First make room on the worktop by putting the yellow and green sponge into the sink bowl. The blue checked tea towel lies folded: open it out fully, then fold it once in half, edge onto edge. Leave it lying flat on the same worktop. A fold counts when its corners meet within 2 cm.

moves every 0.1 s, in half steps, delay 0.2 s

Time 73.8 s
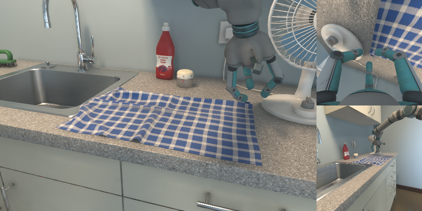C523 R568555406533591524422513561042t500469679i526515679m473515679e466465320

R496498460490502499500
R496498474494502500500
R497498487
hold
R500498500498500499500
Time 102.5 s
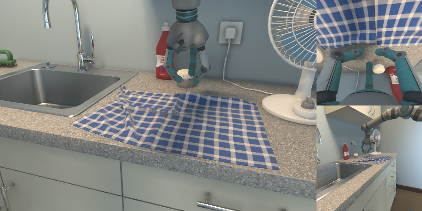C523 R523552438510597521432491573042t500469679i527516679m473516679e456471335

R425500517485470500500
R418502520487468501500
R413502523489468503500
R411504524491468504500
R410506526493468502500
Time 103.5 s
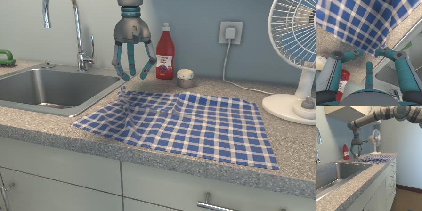C523 R479555449501600504403500525042t500469679i527516679m473516679e441477345

R486502505
R496500501500498500500
hold
hold
R502500507505500497500
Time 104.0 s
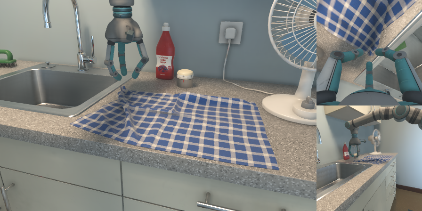C523 R474555450501600503402500520042t500469679i527516679m473516679e439478346

R502500515510500494500
R504502524515500491500
R505504528518500486500
R504504530521500485500
R506504531522500487500
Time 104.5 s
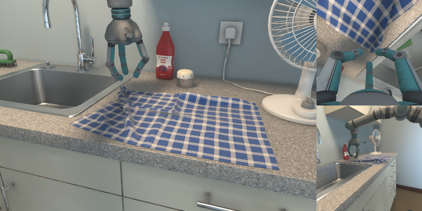C523 R476556455508599513402505520042t500469679i527516679m473516679e438475344

R504508524517502490500
R502514515510500492500
R500520506505500495500
R501522502
hold
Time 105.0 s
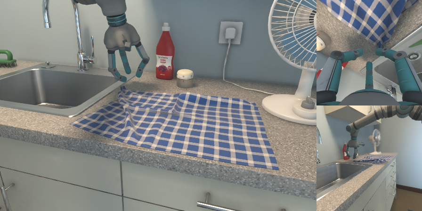C523 R477559461516595526403511522042t500469679i527516679m473516679e436473342

R500506500
hold
hold
R502506499
R502514499e501494502
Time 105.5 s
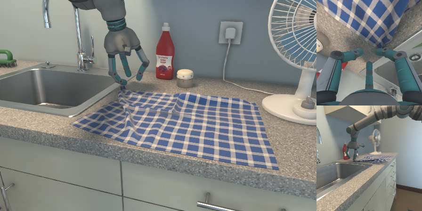C523 R477561461516595526403511522042t500469679i527516679m473516679e436473342

R502518501
R502516501
R502514501
R500514500
R496508507
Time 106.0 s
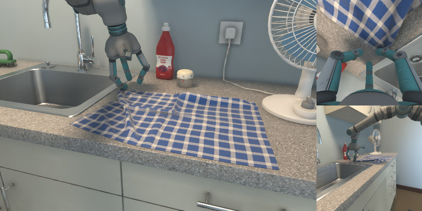C523 R477565461516595526403511522042t500469679i527516679m473516679e436473343

R492502514
R489500518
R487500517
R489500518
R490498516
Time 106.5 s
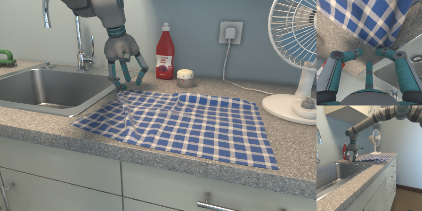C523 R475566465516595526403511522042t500469679i526515678m473516679e435477346

R493486511
R497474503
R498462493499502502500
R493456481499508504500
R486466465494518507500
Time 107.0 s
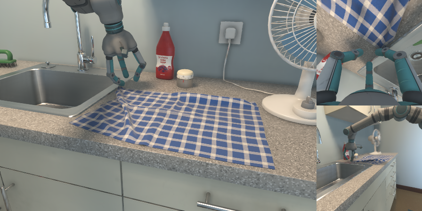C523 R473561466516595525403510522042t500469679i526515679m473516679e435477346

R482480450491524510500
R480488443489528511500
R479488441489530511500
R477492438489530511500
R480490437488530513500
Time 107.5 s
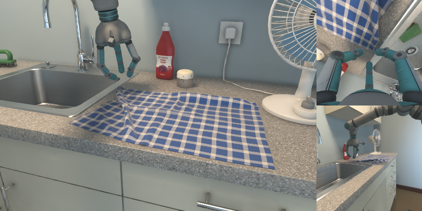C523 R468555453512598516410504544042t500469679i526515679m473516679e433468339

R480492437486530513500
R480494437486530513500
R480494437488530513500
R481496437489530511500
R480498435491530512500
